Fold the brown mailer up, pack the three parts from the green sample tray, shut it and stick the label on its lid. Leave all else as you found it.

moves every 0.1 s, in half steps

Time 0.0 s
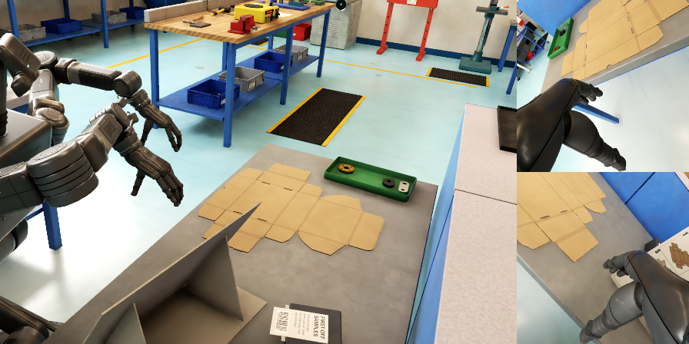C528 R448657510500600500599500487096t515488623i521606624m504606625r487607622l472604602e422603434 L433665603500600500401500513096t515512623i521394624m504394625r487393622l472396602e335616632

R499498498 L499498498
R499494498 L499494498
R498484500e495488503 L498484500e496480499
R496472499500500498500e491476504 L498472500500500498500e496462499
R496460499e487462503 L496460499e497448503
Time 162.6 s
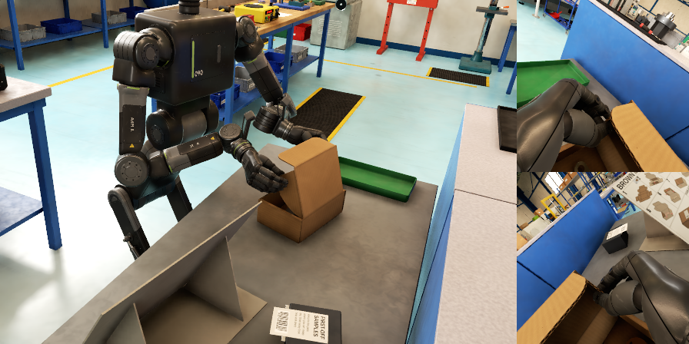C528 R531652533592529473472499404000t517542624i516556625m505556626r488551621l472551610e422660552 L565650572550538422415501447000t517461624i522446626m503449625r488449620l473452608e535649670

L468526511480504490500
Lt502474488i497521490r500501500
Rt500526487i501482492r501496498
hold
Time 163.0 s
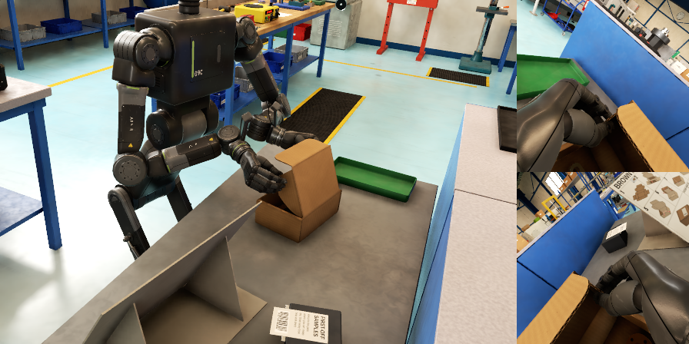C528 R530652534592529473472499404000t516542624i520556625m504556625r487551621l472551610e421660552 L562652575552528419416501446000t518461624i521446626m503448625r488450620l473452608e532650674

hold
R505508514502498496500 L486510495498506501500t500475488r500501500e501498504
R498514521500500493500 L479518498494506499500
R493522525500500493500 L475526503493506498500e476508518
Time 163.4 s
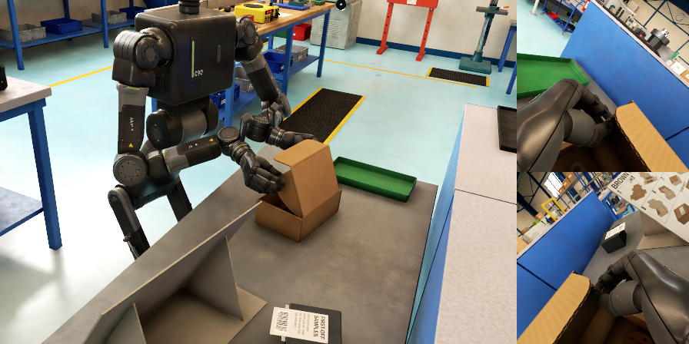C528 R530653535592526471470499405000t516542624i520557625m504556626r488551621l472551610e421660554 L561653575553527419416501446000t517461624i521446626m503448625r488450620l473452608e531650675

R489528523501496494500t499525488i499482493 L472532506494506499500e462514523
R487532520501494494500 L473536507496506501500e467512522
R488532517501494494500 L478536507497506500500e477506519
R489526508i501480491m501487493r500498499 L488528507e485502521
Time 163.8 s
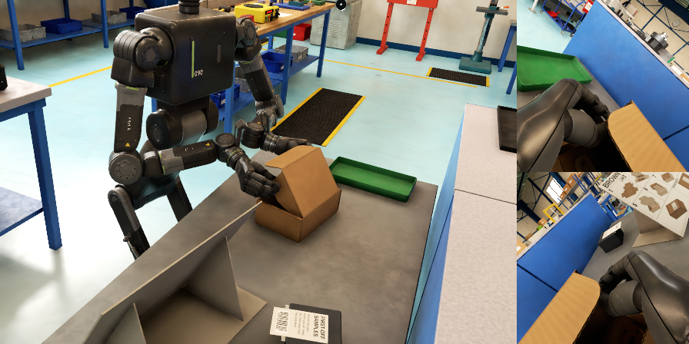C528 R527658538593522470469499405000t515542624i518557625m504556626r488551621l472551610e417660555 L557658578553522418416500446000t516461624i521446626m503447625r488450620l473452608e525652678

R490516500 L496520508e488500521
Ri502479491 Lm502509495r501502499e492498516
L499506498i498522489
R501502502
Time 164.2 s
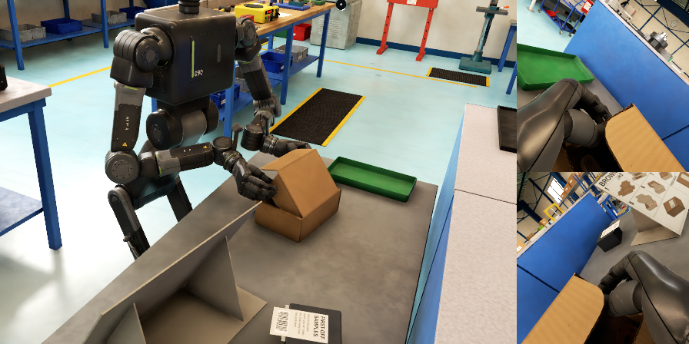C528 R525660537593521471470500405000t514541624i517555625m504555625r487552621l472551610e415659555 L557660580552521417415501447000t515461624i521448626m505448625r488450621l473452608e523652681

hold
hold
Lt501487495i499511495m500504498r500501500
R501502502 Lt500499500i499500500m499500500r499500500
Lt500501500i500499500m500499500r500499500l500499500
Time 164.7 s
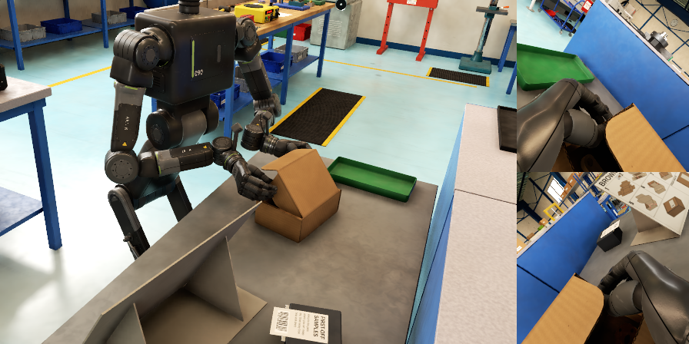C528 R525660537593521471470500405000t514541624i517554625m504555625r487552621l472551610e414659555 L557660580552522417415500447001t515463624i522447626m505447625r488450621l473452608e523652681

Lt500501500i499498500m500498500r500498500l500498500
Lt500502500i500498500m501498500r501497500l500497500
Lt500502500i500498500m500497500r500497500l500496500
Lt500505500i500492500m500492500r500492500l499490501
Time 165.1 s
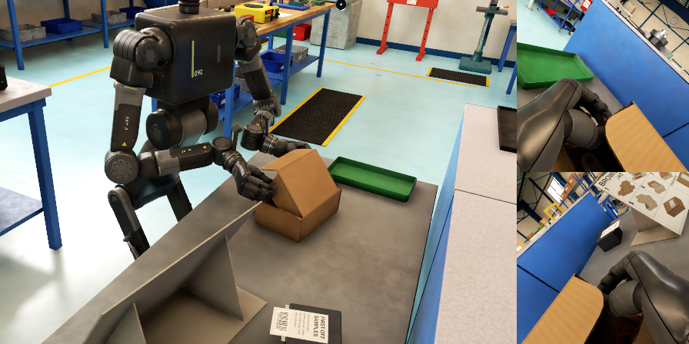C528 R525660537593521471470500405000t514541624i517554625m504554625r487552621l472551610e414659554 L557661580551522417415500448006t515465624i522443626m505444626r488446621l473448608e524652681

Lt500503500i500491499m499492499r499491501l499491500
Lm499493499l500489501
Lt500501500i499499499m499498500l500493500
L487502512t500504500i499499500m500498500r500496500l500493500
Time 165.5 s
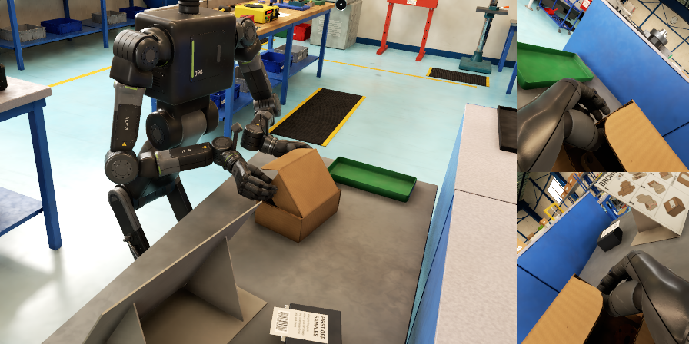C528 R525660537593521471470500404000t514541624i517554625m504554625r487552621l472551610e414659554 L556661579551522417415500448016t516468624i521436625m504436625r487438622l472437609e524652681

L461506531500498500500
L460504550t499506500i500496500m500496500r500494500l500494500
L493494558500502500500r500496500e507476557
L525486561500504500500t500506500i500495500m500495500r500494500l500494500e532458566
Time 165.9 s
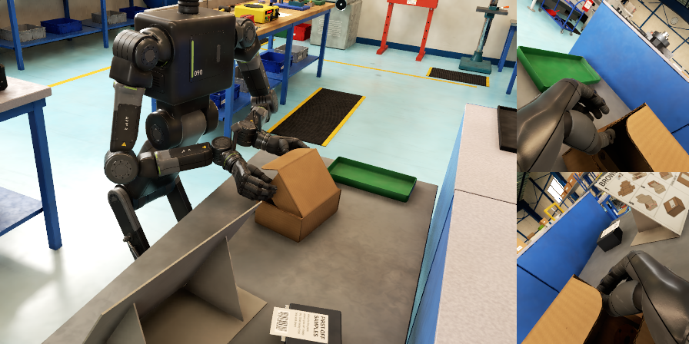C528 R525660537593521471471500404000t514541624i517554625m504554625r487552621l472551610e414659554 L552661589551523417415500448026t515473624i521433625m504433625r487432622l472430609e521651689

Rt501527487m500490495 L541484562500506500500m500496500e526452573
L538466541498508501500t500505500i500495500m500495500r500495500l500495500e514462559
L535438504500512500500t500504500r500496500e521472529
L531422475500512500500t500505500i500495500m500495500r500495500l500495500e534482499
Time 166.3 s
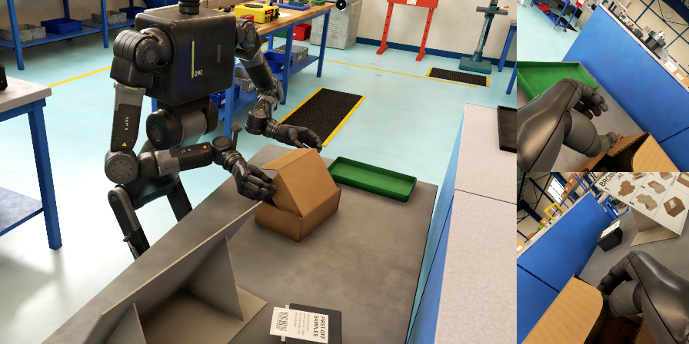C528 R525660538593521471470500404000t514541624i517554625m503554625r487552621l472551610e414660554 L559652595545522414411500454036t515479624i521428625m504428625r487427622l472425609e526643700

L531432465500510500500e531490485
L528448467500508500500t500505500i500495500m500495500r500495500l500495500e521498485
L527454470500508500500t500504500i500496500m500496500r500496500l500496500
L521466455500510500500t500505500i500495500m500495500r500495500l501496500
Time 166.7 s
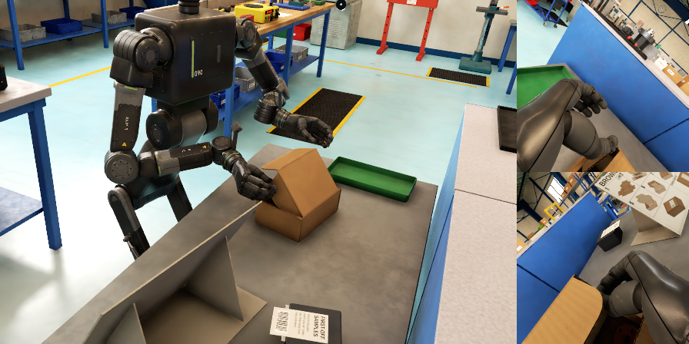C528 R525660538593521471471500404000t514541624i517554625m503554625r487552621l472551610e414660554 L564642588540522411409500459047t515484624i521422625m504422625r487421622l472420609e531641697

L512488426500512500500t500505500i500495500m500495500r500496500l501496500
L502504426500510500500
L500504453l500498500
hold
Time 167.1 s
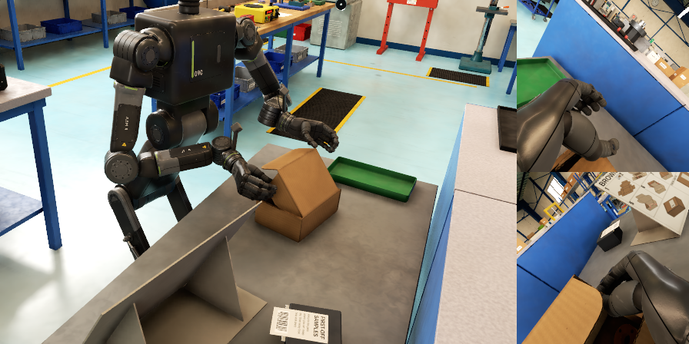C528 R525660537593521471471500404000t514540624i517553624m503554625r487552621l472551610e414660554 L564642577535522409407500464055t515488624i521418625m504418625r487418622l473416609e533645687

hold
hold
hold
hold
L503502498
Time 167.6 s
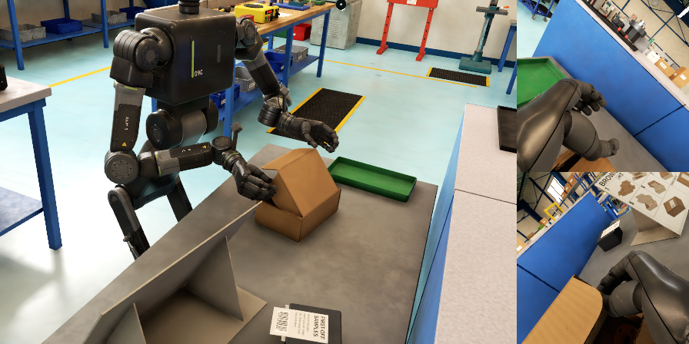C528 R525660538593521471471500404000t514541624i517553624m503554625r487552621l472551610e414660554 L564642577535522409407500464055t515488624i521418625m504418625r487418622l473416609e533645687

hold
hold
hold
L506506495500504500500t500502500i500498500m500499500r500498500l500498500
L512514489500508500500t500503500m500498500r500497500
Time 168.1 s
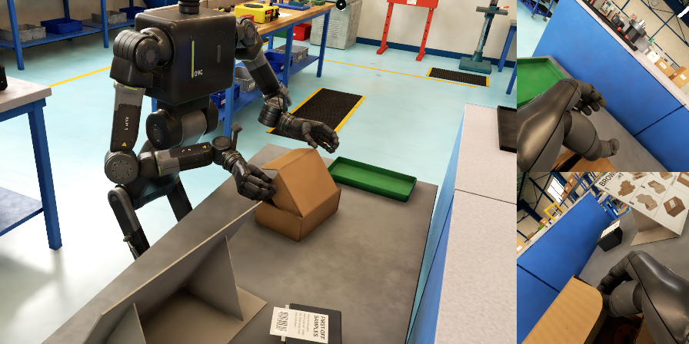C528 R525660538593521471471500404000t514541624i517553624m503554625r487552621l472551610e414660554 L565642577534522409406500465056t515488624i521418625m504418625r487418622l473415609e533645687

L516518485500510500500t500503500i500497500m500497500r500496500l500497500e499498506
Rt501521492i503485494m501493497r500498499 L516518485500510500500l500499500e494502505
Rt500507498i501495499m500498499r500499500 L510512490l500499500
Rt500499500i499500500m500501500r500501500l500501500
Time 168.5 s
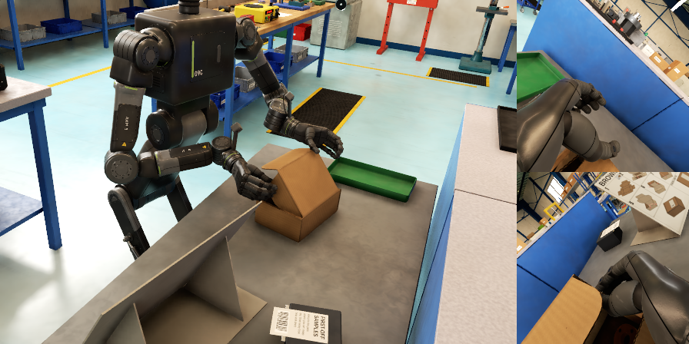C528 R525660538593521471471500404000t514540624i519554625m503554625r487552621l472551610e414660554 L567645575529522407404500471061t515491624i521415625m504415625r487414622l472413609e533645688

Rt499499500i498501500r500502500l500502500 Ll500499500
Rt499499499i499502499m500502499r500502500l500503500
Rt500498499i499502499m500503499r500503500l500503500
Rt500494500i499506500m500506500r500507500l499507500
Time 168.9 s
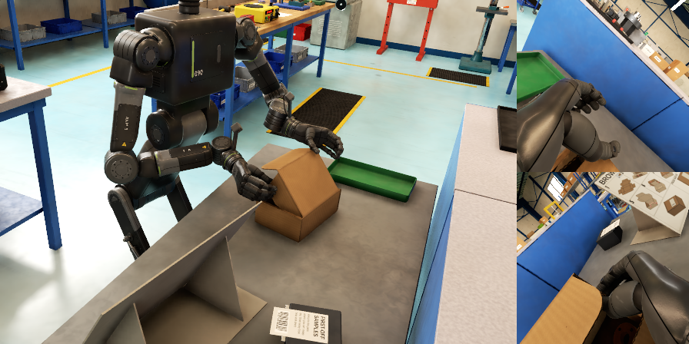C528 R525661538593522472471500404003t514538624i517557625m503556624r487554621l472554609e414659554 L567646575529522407404500471061t515491624i521415625m504415625r487414622l472412609e533645688

Rt501489500i501513500m500511501r500511500l500512500 Lt500501500
Ri502514500m500509501r500511500 Lt500501500
Ri504507500m501506500r500508500l500508500 Lt499501501
Ri503500500m501502500l501506500
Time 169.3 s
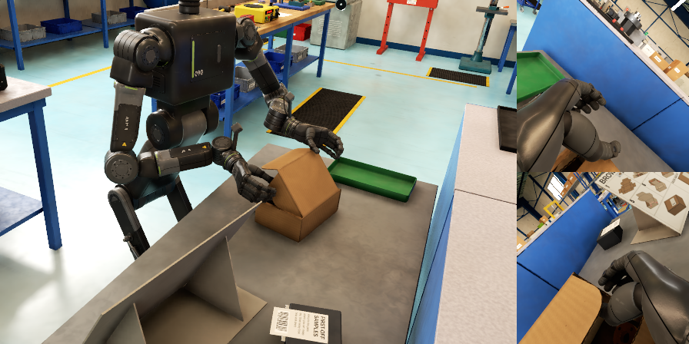C528 R525661538594522472471500404025t514528624i518570625m503566625r487566621l472565609e414659554 L567646575529522407404500471062t516492624i521415625m504415625r487414622l472412609e533645688

hold
R496500501
R470506520e475496503
R445510536498500501500e452492506
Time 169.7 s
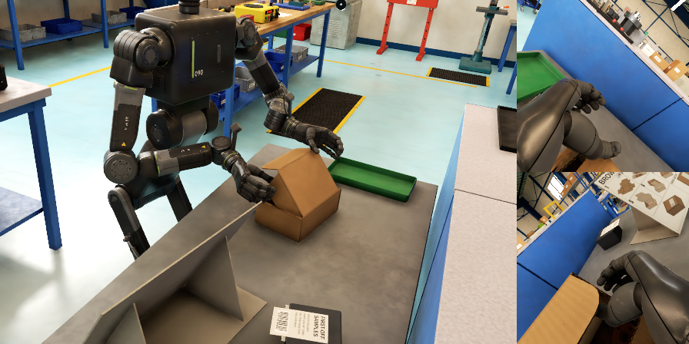C528 R523661539593522472471500404025t515527624i520567625m504567625r487567621l473569610e413659555 L567646575529522407404500471063t516493625i521415625m504415625r487414622l472412609e533645688

R439504522489494508500 L499502498500504500500t499499499e496500505
R449494495478488517500 L499504498500508500500e493500510
R462484479468484521500 L499504498t498499499e487504510
R468476477467484522500 L499504498e482508506
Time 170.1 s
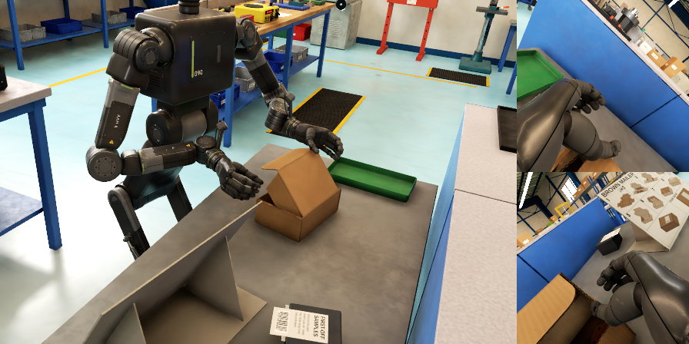C528 R513661541593527475478486403025t515527624i520567625m504567625r487567621l473569609e402656549 L567646575525522406403499474061t516491624i521415625m504415625r487414622l472412609e532645690

R478466487468484521500 L496508501e478510504
R489460498468484521500 L494510505t497501500e476510505
R500456510468484521500 L494510505502500499500e475512506
R508458517468484521500 L494510505e474512505
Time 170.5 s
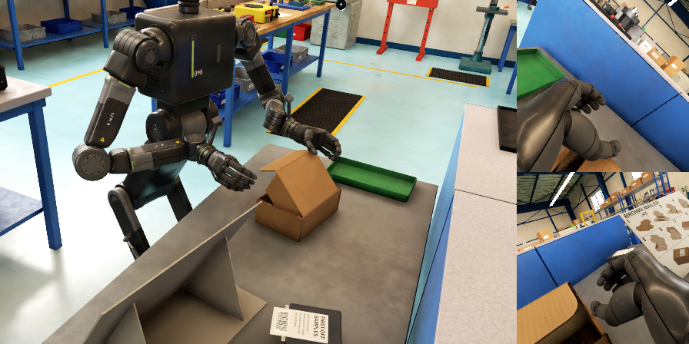C528 R509654540591536478493462408025t515527624i520567625m504567625r487567621l473569609e397651541 L565648575525522406403499474061t516491624i521415625m504415625r487414622l472412609e527647691

R513464525469484523500 L495510504t497501500
R518472531468484521500 L495512504t496501500
R520482537468482521500 L495512504
R523488538468482521500 L495512504e476508505
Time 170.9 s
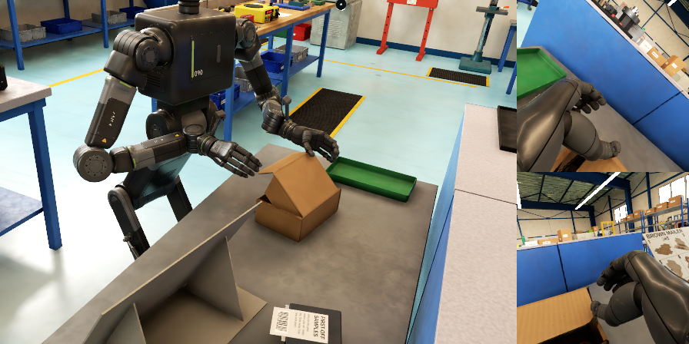C528 R512648546587545479510443418025t515527624i520567625m504567625r487567621l473569609e400651539 L564649576525523406403500474062t515492624i521415625m504415625r487414622l472412609e524648692

R524494539469484523500 L495512504e471512504
R523500541468484521500 L495512504e471512504
R521504542468482521500 L495512504e480508503
R521508542468482521500 L497510502
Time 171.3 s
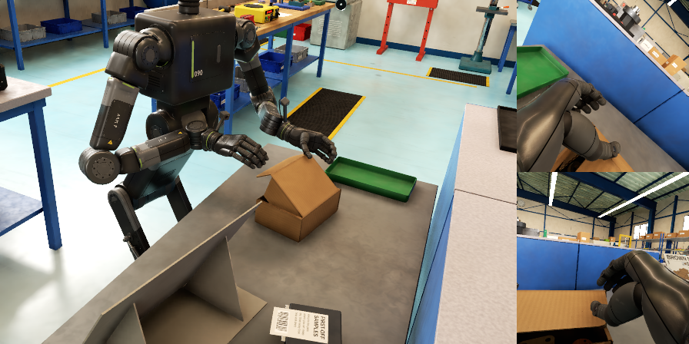C528 R516648555582553478528430434025t515527624i520567625m504567625r487567621l473569609e404653538 L563652577525523406403500474062t515492625i521415625m504415625r487414622l472412609e519650692

R520512540469484523500 L498508501
R518516541469484523500
R516520538469484523500e522502493
R515522536468482521500
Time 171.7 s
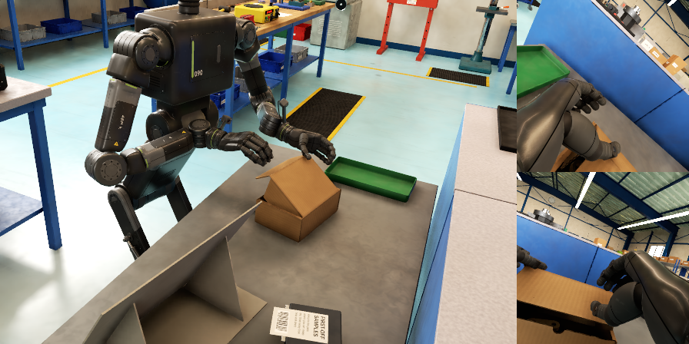C528 R519652563576560475545423454025t515527624i520567625m504567625r487567621l473569609e409654539 L562652578525523406403500474063t515492625i521415625m504415625r487414622l472412609e519650693

R515524536468482521500
R513522535471484521500 Lt498499499
R508514521481490514500
hold
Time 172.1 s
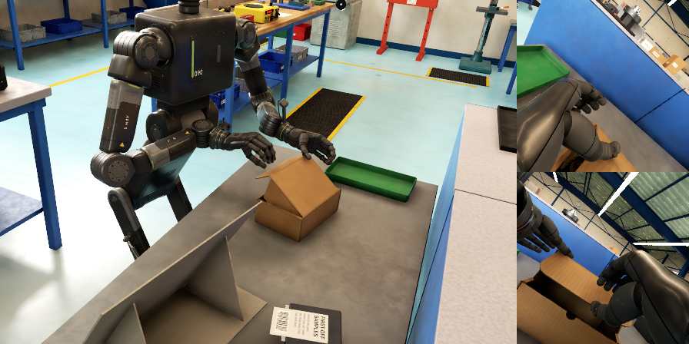C528 R521656569571564470559423474025t515527624i520567625m504567625r487567621l473569609e412654539 L562652578525523406403500474062t515492624i521415625m504415625r487414622l472412609e519650693

R502500499 L502500496t498499500
hold
R502500499
R503512498 L502502499
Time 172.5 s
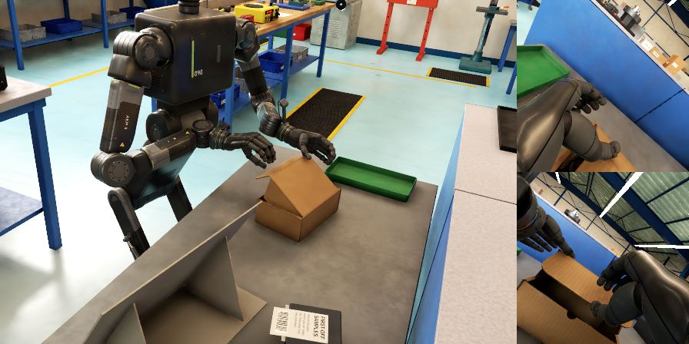C528 R521656569571564470559423475025t515527624i520567625m504567625r487567621l473569609e412654538 L562652578525523406403500474062t515492624i521415625m504415625r487414622l472412609e519650693

R504536495 L500504500
R508550491 L499504498
R513548488
R519538486 Lt498499500
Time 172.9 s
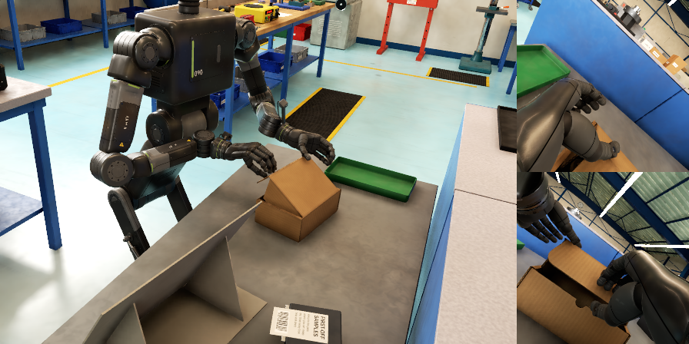C528 R523665568571564470559423475025t515527624i520567625m504567625r487567621l473569609e412654539 L562653578525523406403500474062t514492624i521415625m504415625r487414622l472412609e518650693

R522530483e516498491 Lt498499501
R521522482m500499500 Lt499499501
R520516483
R513516488i501500501r500500501 L500506500
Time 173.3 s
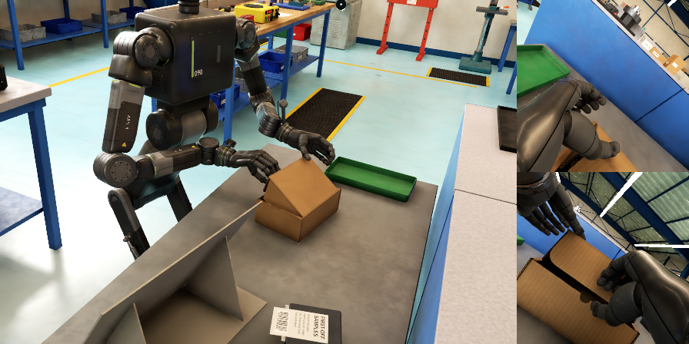C528 R526669565571564470559423475025t515527624i520567625m504567625r487567621l473569609e415654537 L562653578525523406403500474062t514492625i521415625m504415625r487414622l472412609e518650693

R506518495 L495516504t500499500e468510504
R500520500 L490526507e456512505
R498518501i500499500r500501501 L489530508503500500500e465510506
R502512499r500502501 L492526506e482502506
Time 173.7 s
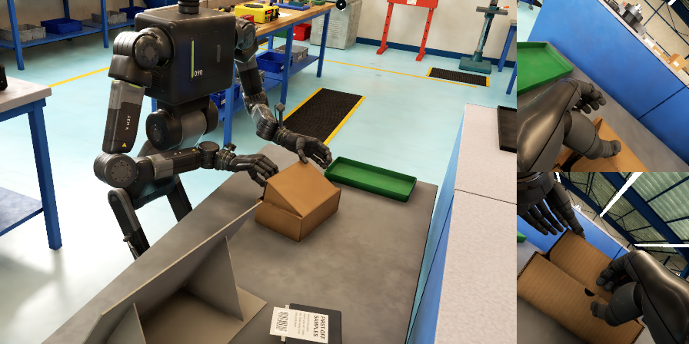C528 R526673565571564470559423474025t515527624i521567626m504566625r487565622l473569609e415654538 L560658579525523406403500474061t516491625i521415625m504415625r487414622l472412609e512651694

L498514501503500500500
Rm500501501r500504501 Lt497500499
Lt497501499
Rr500504500
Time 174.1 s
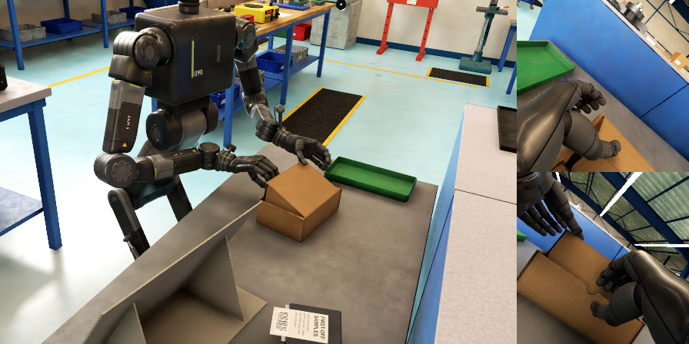C528 R526673565571564470559423474025t515527624i521567626m504566626r488567622l473569609e415654538 L560659580525524406403500474061t516491624i521415625m504415625r487414622l472412609e512651694

R499498498m500501500r500504500 L500502500
R489494506r500503500 L497512502506500501500t497501499
R480490513 L494524502510500503500
R466480511r500499500 L492534503514500502500t496501499
